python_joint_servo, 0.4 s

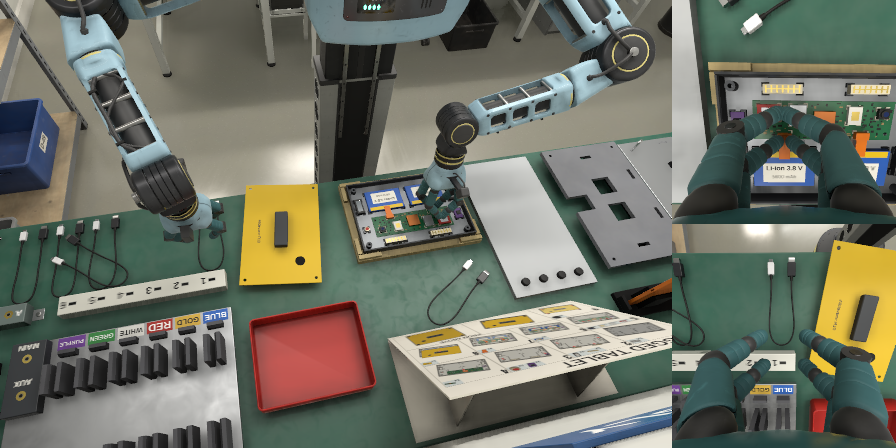R joints 73 80 -95 101 88 -83 -70, 361 -423 941, -25 -1 -97, -2 100 0, 31, tips 19 -24 131, 19 24 131, -19 24 131, -19 -24 131. L joints 62 38 -106 120 -143 74 5, 351 95 857, 26 0 -97, 1 -100 0, 0, tips 18 2 129, 19 -7 130, -19 -8 129, -19 10 129. Torso joints 800. Base. Camera 797 -270 1631, -49 14 -86, 20 98 5
right.servo_j([1.276, 1.400, -1.653, 1.762, 1.533, -1.451, -1.222])
right.gripper.move(0.031)
right.move_thumb(0.019, -0.024, 0.131)
right.move_index(0.019, 0.024, 0.131)
right.move_middle(-0.019, 0.024, 0.131)
right.move_ring(-0.019, -0.024, 0.131)
left.servo_j([1.075, 0.666, -1.854, 2.086, -2.499, 1.300, 0.091])
left.gripper.move(0.000)
left.move_thumb(0.018, 0.002, 0.129)
left.move_index(0.019, -0.007, 0.130)
left.move_middle(-0.019, -0.008, 0.129)
left.move_ring(-0.019, 0.010, 0.129)
torso.move(0.800)
base.move(0.000, 0.000, 0.000)

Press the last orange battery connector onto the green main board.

right.move_index(0.019, 0.023, 0.131)
right.move_ring(-0.019, -0.023, 0.131)
left.servo_j([1.064, 0.662, -1.856, 2.063, -2.496, 1.280, 0.083])
left.move_thumb(0.018, -0.025, 0.109)
left.move_index(0.019, 0.033, 0.096)
left.move_middle(-0.019, 0.029, 0.099)
left.move_ring(-0.019, -0.028, 0.099)
